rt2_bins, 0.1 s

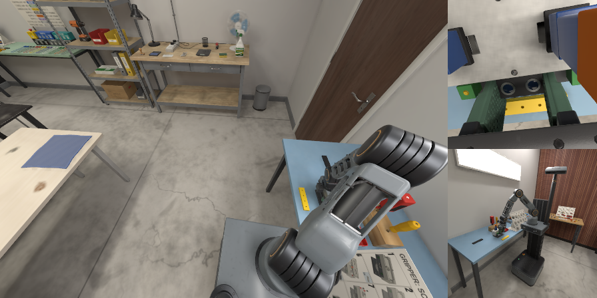R 385 -268 901, 1 -23 -97, -100 -6 0, 43. Base. Camera 15 179 1617, 63 10 -77, 16 -99 0

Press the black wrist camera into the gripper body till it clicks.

0 128 128 128 128 128 128 112 128 128 128
